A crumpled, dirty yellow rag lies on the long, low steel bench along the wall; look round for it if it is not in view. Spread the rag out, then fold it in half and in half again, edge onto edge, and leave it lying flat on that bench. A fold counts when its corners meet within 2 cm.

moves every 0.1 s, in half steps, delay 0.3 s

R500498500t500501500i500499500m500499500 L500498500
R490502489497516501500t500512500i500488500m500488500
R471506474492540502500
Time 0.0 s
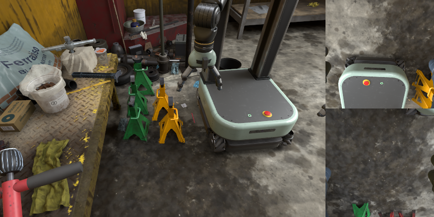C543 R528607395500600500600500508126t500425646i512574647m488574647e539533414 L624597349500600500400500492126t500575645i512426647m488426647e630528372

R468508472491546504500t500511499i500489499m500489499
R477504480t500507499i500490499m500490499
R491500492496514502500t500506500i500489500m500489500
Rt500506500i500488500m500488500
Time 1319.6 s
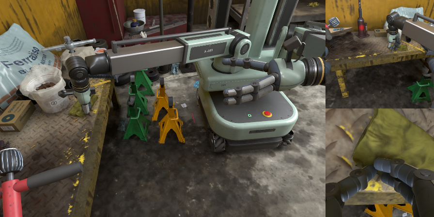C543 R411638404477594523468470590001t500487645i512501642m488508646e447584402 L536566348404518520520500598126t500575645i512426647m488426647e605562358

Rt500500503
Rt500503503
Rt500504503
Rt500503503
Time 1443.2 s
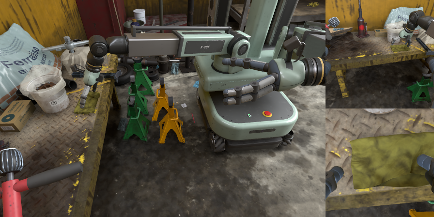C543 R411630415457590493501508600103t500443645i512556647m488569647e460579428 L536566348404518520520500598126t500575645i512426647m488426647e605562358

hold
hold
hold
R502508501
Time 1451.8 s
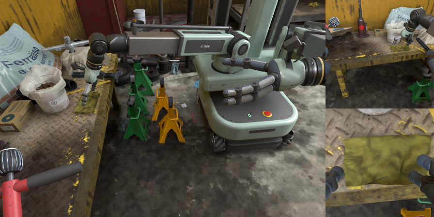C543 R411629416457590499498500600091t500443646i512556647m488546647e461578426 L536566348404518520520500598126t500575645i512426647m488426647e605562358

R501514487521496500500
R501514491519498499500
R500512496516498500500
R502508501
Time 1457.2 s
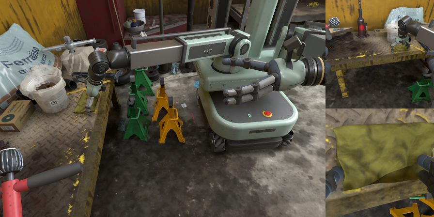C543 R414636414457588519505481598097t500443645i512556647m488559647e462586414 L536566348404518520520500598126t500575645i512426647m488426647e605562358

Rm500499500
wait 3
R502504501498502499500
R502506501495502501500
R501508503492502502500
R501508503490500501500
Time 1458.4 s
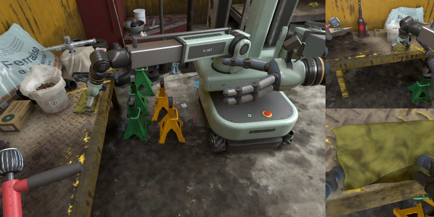C543 R414637414457589515506486599094t500443645i512556647m488553646e462586416 L536566348404518520520500598126t500575645i512426647m488426647e605562358

R501506503495500501500
hold
hold
hold
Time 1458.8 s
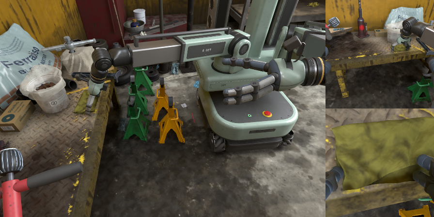C543 R414638415456589510506492600094t500443645i512556647m488553646e463587420 L536566348404518520520500598126t500575645i512426647m488426647e605562358

Rm500507501
hold
Rm500507500
R501502498m500507500
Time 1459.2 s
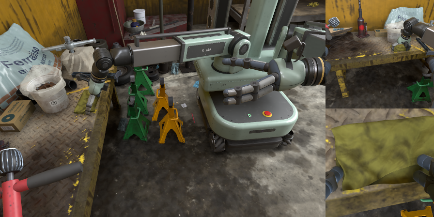C543 R414639415455589508506494600094t500443645i512556647m488553646e464587420 L536566348404518520520500598126t500575645i512426647m488426647e605562358

Rm500507500
Rm500507500
Rm500505499
hold
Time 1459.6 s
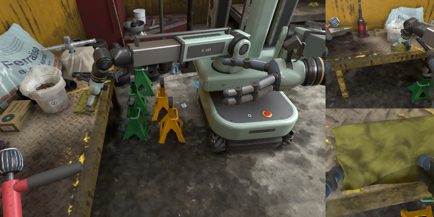C543 R414639415455589508506494600099t500443645i512556647m488562647e464587420 L536566348404518520520500598126t500575645i512426647m488426647e605562358

hold
R502498501m500501500
R500492500
R501486498
R501478498
R502470501
R500464507
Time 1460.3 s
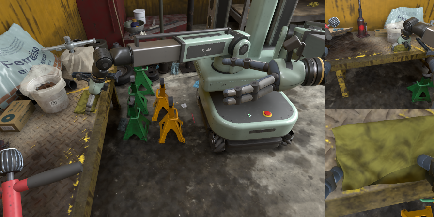C543 R414638415456589508506494600103t500442645i512556647m488569646e464587420 L536566348404518520520500598126t500575645i512426647m488426647e605562358

R498464515494498499500
R497468521489496498500
R494472526485494498500
R494474526484494500500
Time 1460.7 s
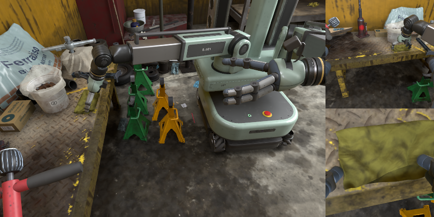C543 R414635415456589509506493600103t500442645i512556647m488569647e464584420 L536566348404518520520500598126t500575645i512426647m488426647e605562358

R494474526482492499500
R495476525484492500500
R496482519489494498500
R499488509494498499500
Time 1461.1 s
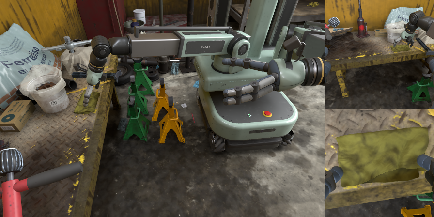C543 R413630419456590501504501600103t500442645i512556647m488569647e463579427 L536566348404518520520500598126t500575645i512426647m488426647e605562358

hold
hold
hold
Rm500494500
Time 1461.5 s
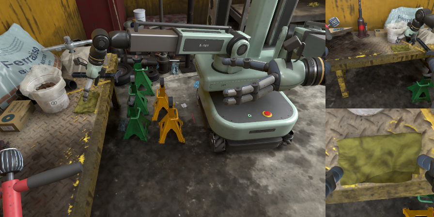C543 R412627422457590493500508600103t500442645i512556647m488569647e462577434 L536566348404518520520500598126t500575645i512426647m488426647e605562358

Rm500492501
Rm500492501
Rm500492500
Rm500493500
Rm500493500
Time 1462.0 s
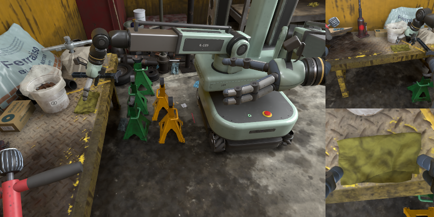C543 R412627422457590493500508600100t500442645i512556647m488564647e462577434 L536566348404518520520500598126t500575645i512426647m488426647e605562358

Rm500495500
hold
hold
hold
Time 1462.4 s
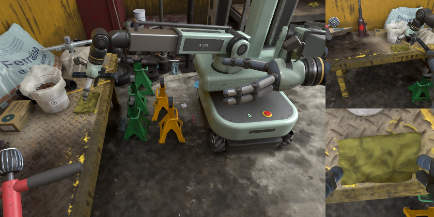C543 R412627422457590493500508600096t500442645i512556647m488556647e462577434 L536566348404518520520500598126t500575645i512426647m488426647e605562358

R503504490506502501500
R505512480513504501500
R508520470520506502500
R508522467521506503500
R510522467521508503500
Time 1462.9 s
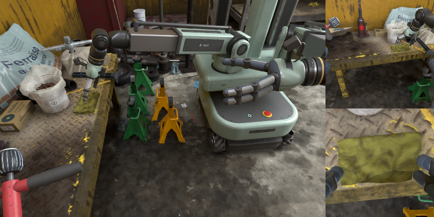C543 R412628421457590495501506600095t500443645i512556647m488553647e462577434 L536566348404518520520500598126t500575645i512426647m488426647e605562358

R509522468520508502500
R506520478516506500500
R504518489513502498500
R502516497510500499500
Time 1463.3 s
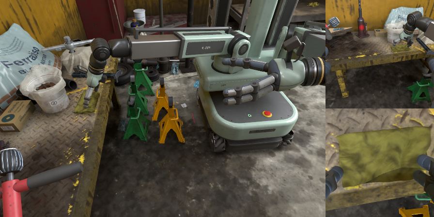C543 R414632416456590507505495600095t500443645i512556647m488553647e463581423 L536566348404518520520500598126t500575645i512426647m488426647e605562358

R502514501507500500500
R500510500507500500500
R500506500
R500504500
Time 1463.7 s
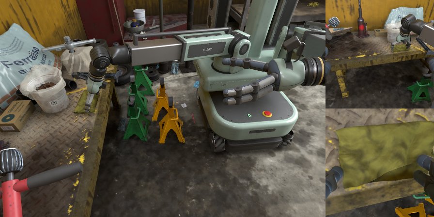C543 R414635414457589514506487599095t500443645i512556647m488553647e463584417 L536566348404518520520500598126t500575645i512426647m488426647e605562358

R502504501
R502504501
R502504501
R501506503
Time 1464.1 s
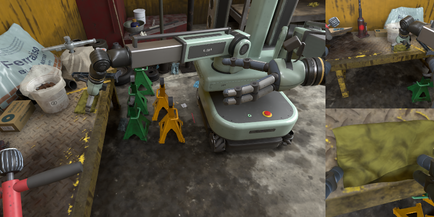C543 R414637414457589516506485599095t500443645i512556647m488553647e463586416 L536566348404518520520500598126t500575645i512426647m488426647e605562358

R501506503496500500500
R501508503493500500500
R501508503493500500500
R501508503492500502500
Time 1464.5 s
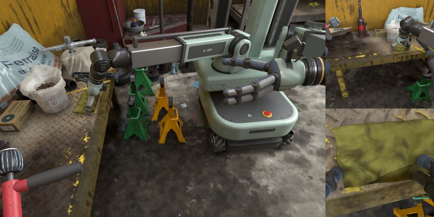C543 R414637414457589516506486599095t500442645i512556647m488553647e463586416 L536566348404518520520500598126t500575645i512426647m488426647e605562358

R501508503492500502500
R501508503492500502500
R501508503493500500500
hold
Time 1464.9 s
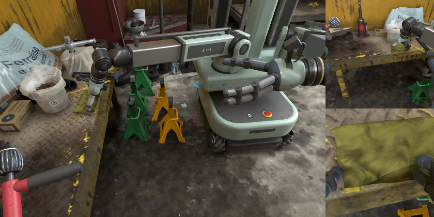C543 R414638415456589511507491599095t500443645i512556647m488553647e463587419 L536566348404518520520500598126t500575645i512426647m488426647e605562358

hold
Rm500499499
hold
hold
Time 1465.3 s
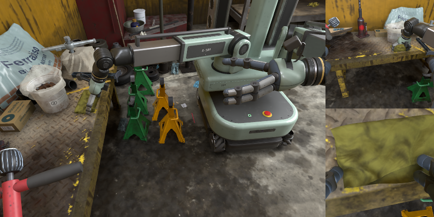C543 R414639415455589507506495600095t500442645i512556647m488553647e464587421 L536566348404518520520500598126t500575645i512426647m488426647e605562358

Rm500499500
Rm500507501
Rm500508500
Rm500508500
Rm500509499
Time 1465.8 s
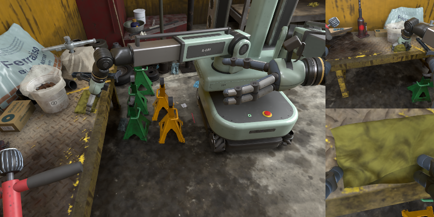C543 R414639415455589507506496600095t500442645i512556647m488553646e464587421 L536566348404518520520500598126t500575645i512426647m488426647e605562358

Rm500506500
Rm500505500
hold
hold
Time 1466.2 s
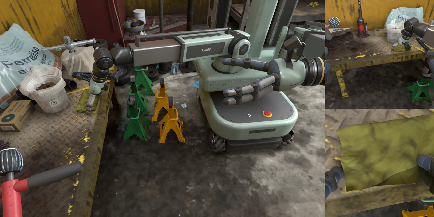C543 R414639415455589507507496600099t500443645i512556647m488563646e464587421 L536566348404518520520500598126t500575645i512426647m488426647e605562358

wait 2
R500498500
R501492498
R501486498
R501478498m500500501
R501470503
R500464507m500501501
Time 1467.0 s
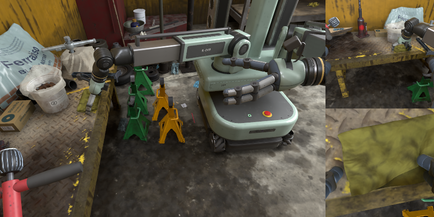C543 R414639415456589507507496600101t500442645i512556647m488566646e464587421 L536566348404518520520500598126t500575645i512426647m488426647e605562358

R497464517496498500500
R495466525491496499500
R494472529488494497500
R492472530487494499500
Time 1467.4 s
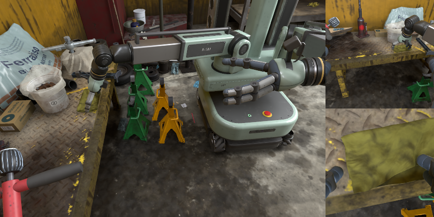C543 R414635415456589507507495600102t500442645i512556647m488567647e464584421 L536566348404518520520500598126t500575645i512426647m488426647e605562358

R492472530487494499500
R493474528488494497500
R495482520
R498488511
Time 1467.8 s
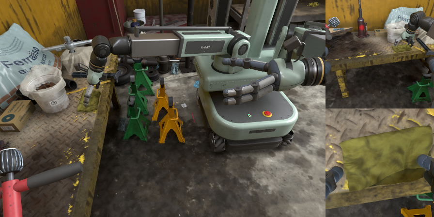C543 R413630419456590501504501600102t500442645i512556647m488568647e463580428 L536566348404518520520500598126t500575645i512426647m488426647e605562358

R500494504497498501500
hold
hold
hold
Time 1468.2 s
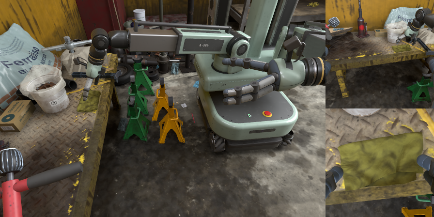C543 R412627423457590495501506600102t500442645i512556647m488568647e461577434 L536566348404518520520500598126t500575645i512426647m488426647e605562358

R504500500504500498500t500490501i500513500m500501500
R509502501509498493500
R510502499511496490500t500490500
R510502499511496490500
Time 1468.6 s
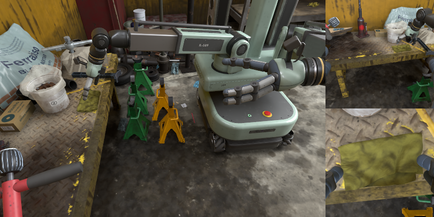C543 R412627423457590494501507600102t500442645i512556647m488568647e461577435 L536566348404518520520500598126t500575645i512426647m488426647e605562358

R512504500511496490500
R512504500512496491500i500501500
R512504500512494491500t500499500
R510504499512494491500
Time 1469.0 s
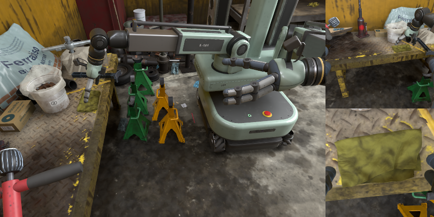C543 R413628423461592497499502600120t500431646i512568647m488569647e460577433 L536566348404518520520500598126t500575645i512426647m488426647e605562358

R512504500511494490500
R512504500511496490500
R512504500511496490500
R510504499512496491500
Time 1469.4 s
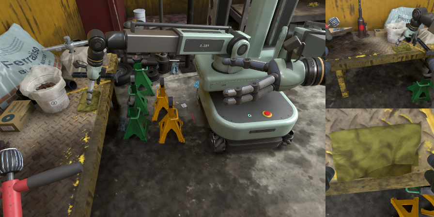C543 R415629423466594503496496600122t500430646i512569647m488569647e459577430 L536566348404518520520500598126t500575645i512426647m488426647e605562358

R510504499512496491500
R510504499511496490500
R507502500
R504500500505498496500
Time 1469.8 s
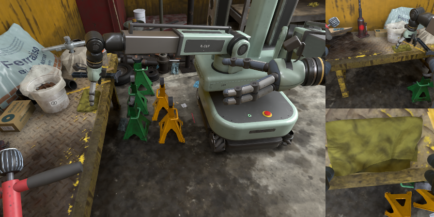C543 R417630423472596508493490599122t500430646i512569647m488569647e457577427 L536566348404518520520500598126t500575645i512426647m488426647e605562358

hold
hold
hold
R503506499
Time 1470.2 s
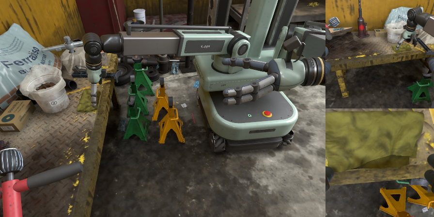C543 R418631423476596512491485598122t500430646i512569647m488569647e456577425 L536566348404518520520500598126t500575645i512426647m488426647e605562358

R503514499503500499500
R501516498
R499514497
R499510497
